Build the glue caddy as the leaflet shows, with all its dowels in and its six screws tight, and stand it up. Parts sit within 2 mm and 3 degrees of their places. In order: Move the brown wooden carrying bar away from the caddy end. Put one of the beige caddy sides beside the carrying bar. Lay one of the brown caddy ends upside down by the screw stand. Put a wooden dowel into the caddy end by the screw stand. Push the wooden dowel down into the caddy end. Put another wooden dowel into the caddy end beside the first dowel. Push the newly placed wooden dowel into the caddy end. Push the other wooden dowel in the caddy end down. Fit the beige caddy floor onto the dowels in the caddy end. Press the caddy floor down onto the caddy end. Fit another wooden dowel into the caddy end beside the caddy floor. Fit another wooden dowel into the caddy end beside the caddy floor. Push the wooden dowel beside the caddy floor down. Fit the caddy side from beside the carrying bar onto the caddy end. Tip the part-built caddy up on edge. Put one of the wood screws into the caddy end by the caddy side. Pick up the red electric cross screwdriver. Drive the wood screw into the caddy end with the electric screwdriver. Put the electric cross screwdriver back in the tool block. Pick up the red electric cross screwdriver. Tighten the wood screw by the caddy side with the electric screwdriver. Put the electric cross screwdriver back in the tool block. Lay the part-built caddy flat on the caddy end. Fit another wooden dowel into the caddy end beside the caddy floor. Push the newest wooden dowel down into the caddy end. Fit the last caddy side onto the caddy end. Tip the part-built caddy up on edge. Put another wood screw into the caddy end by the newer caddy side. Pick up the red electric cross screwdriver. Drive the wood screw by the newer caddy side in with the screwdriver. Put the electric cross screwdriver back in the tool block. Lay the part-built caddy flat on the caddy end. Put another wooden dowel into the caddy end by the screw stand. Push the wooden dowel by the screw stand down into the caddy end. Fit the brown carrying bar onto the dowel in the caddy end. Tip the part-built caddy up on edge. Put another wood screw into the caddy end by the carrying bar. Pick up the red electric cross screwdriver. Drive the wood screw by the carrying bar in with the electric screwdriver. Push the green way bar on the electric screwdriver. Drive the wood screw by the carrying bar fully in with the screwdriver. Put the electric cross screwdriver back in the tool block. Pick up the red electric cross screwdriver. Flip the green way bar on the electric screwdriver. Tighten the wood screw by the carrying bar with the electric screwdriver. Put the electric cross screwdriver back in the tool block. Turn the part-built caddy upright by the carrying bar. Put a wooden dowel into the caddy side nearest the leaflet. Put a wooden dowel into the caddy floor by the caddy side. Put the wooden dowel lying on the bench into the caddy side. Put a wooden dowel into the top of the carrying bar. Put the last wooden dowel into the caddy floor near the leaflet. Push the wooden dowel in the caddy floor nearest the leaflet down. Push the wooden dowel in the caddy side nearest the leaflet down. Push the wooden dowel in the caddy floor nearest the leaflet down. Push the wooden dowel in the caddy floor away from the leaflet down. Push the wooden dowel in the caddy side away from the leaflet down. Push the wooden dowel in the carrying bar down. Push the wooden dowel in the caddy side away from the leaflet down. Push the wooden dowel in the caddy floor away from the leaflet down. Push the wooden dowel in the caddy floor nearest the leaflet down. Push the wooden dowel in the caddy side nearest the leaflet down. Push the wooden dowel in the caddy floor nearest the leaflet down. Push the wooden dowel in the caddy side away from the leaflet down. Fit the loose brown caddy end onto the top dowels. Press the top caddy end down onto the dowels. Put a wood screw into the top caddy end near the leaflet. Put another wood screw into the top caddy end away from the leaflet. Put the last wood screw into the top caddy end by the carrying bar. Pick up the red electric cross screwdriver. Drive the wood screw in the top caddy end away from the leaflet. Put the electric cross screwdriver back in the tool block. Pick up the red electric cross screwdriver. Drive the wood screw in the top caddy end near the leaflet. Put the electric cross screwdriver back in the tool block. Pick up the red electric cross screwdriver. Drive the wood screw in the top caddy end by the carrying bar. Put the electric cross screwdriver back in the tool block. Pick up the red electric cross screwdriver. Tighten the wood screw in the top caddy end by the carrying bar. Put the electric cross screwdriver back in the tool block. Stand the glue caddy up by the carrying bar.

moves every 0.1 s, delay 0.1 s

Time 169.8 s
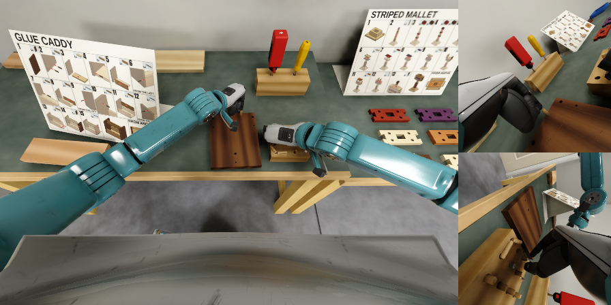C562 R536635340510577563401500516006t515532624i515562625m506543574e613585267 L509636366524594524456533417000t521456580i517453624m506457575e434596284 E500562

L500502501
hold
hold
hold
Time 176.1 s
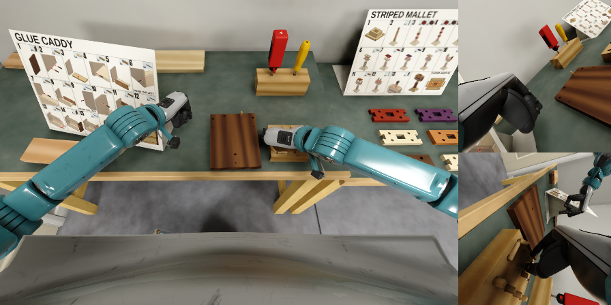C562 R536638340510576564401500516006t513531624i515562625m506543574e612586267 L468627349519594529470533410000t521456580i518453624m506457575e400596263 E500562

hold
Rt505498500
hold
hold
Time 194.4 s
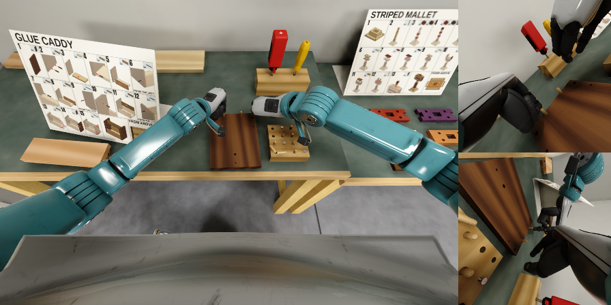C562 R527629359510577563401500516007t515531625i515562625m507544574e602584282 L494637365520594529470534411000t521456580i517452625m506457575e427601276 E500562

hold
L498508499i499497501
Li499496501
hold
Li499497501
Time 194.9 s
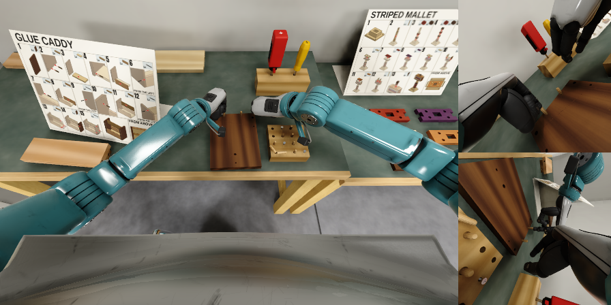C562 R527629359510577563401500516007t515531625i515562625m507544574e602584282 L494638364520593529470534411000t521456580i517451625m506457575e427601276 E500562

Li500501500
hold
L499509500i500499500
L499510500i500499500
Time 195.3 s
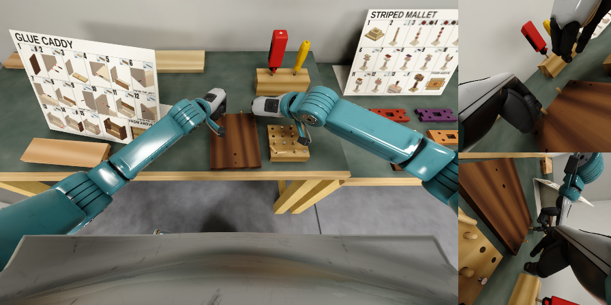C562 R527629359510577563401500516007t515531625i515562625m507544574e602584282 L494637365520593529470534411000t521456580i517451625m506457575e427601276 E500562

L499510499
L499510499i499496501
L499510499i500501500
Li499495502
Li499496501
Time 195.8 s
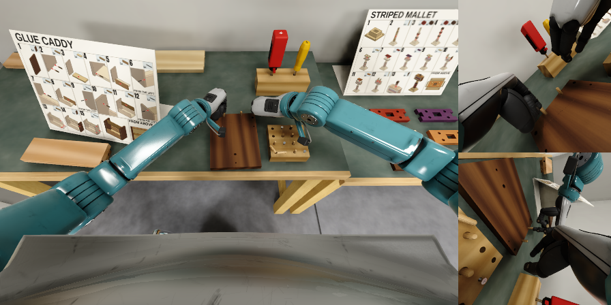C562 R527629359510577563401500516007t515531625i515562625m507544574e602584282 L495638365520593530470535411000t521456580i517451624m506457575e427601276 E500562

Li500499500
hold
L498510499i499496501
Li500502499
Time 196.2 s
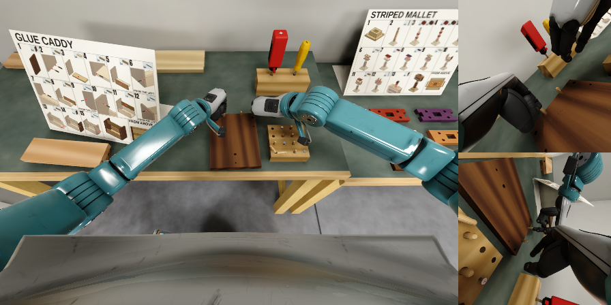C562 R527629359510577563401500516007t515531625i515562625m507544574e602584282 L494638365520593530470535411000t521456580i517450624m506457575e427601276 E500562

L498511498i500504499
Li501505498
L498512498i501506498
L497512498i500503499
L497513498i501507498
Li501505498
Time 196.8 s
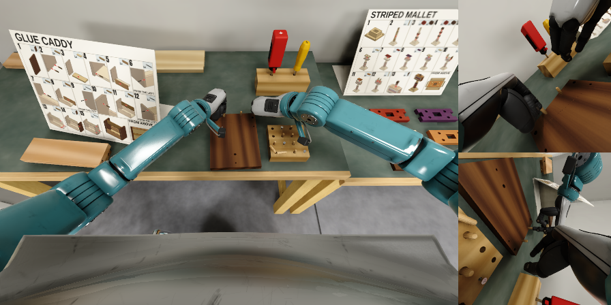C562 R527629359510577563401500516007t515531625i515562625m507544574e602584282 L494638365520593530471535411000t521456580i517452624m506457575e427601276 E500562

L498513498i501507497
L498513497i501507496
Li501506497
hold
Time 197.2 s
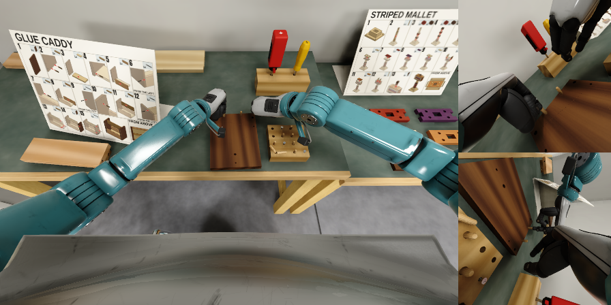C562 R527629359510577563401500516007t515531625i515562625m507544574e602584282 L494638365520593530471535411000t521456580i517454623m506457575e427601276 E500562

Li501505498
Li502511495
Li501507497
L498513497i502513494
L498514497i501509496
L497515497i502513494
L497516496i502510496
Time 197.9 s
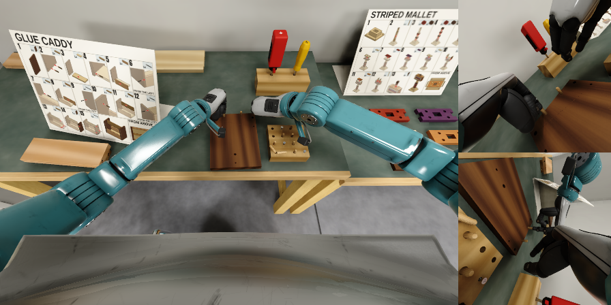C562 R527629359510577563401500516007t515531625i515562625m507544574e602584282 L494638365520593530471535411000t521456580i518455623m506457575e427601276 E500562

hold
Li502511494
hold
hold
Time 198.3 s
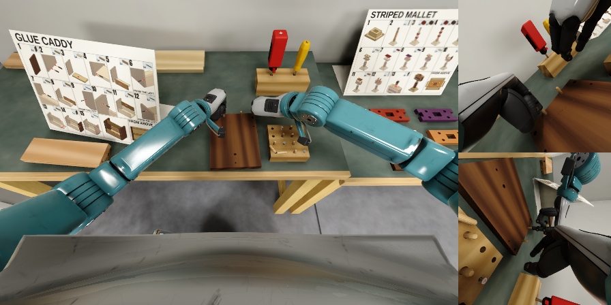C562 R527629359510577563401500516007t515531625i515562625m507544574e602584282 L494639365521593530471536411000t521456580i518455623m506457575e427601276 E500562

L497517495i502510495
Li502509496
L497518496
L497519496
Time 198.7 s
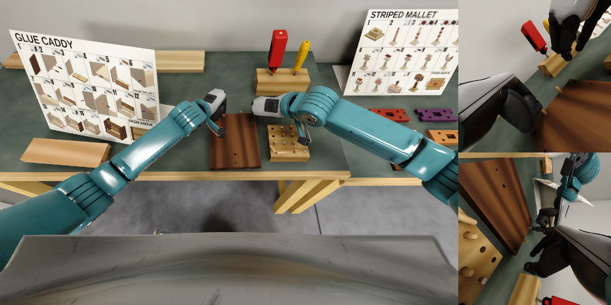C562 R527629359510577563401500516007t515531625i515562625m507544574e602584282 L494639365521593531471536411000t521456580i518455623m506457575e428601276 E500562

L497519496i502510495
Li502510495
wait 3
L497520496
hold
L496521495
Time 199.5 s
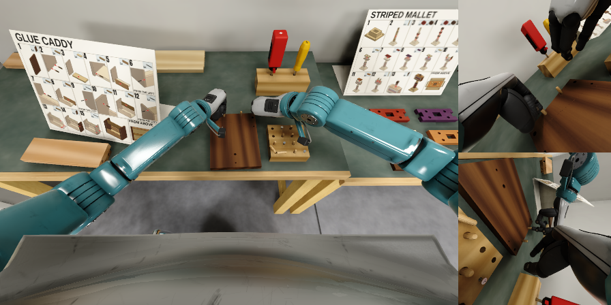C562 R527629359510577563401500516007t515531625i515562625m507544574e602584282 L495639366521593531471536411000t521456580i518457622m506457575e428601276 E500562

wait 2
R501501501 L496518496
R503501500 L497514496
R505500500 L498507496
R507500500 L499499496
R507499501 L501492497i502509496
